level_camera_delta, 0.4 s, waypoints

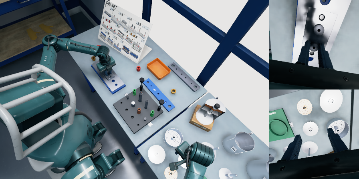R 218 752 59, 0 100 0, -60 0 80, 62. L -175 896 611, 0 100 0, 80 0 59, 20. Base. Camera 1808, 0 88 48, 100 -1 0

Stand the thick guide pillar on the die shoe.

R500500500 L500500501500500500514 B500500500
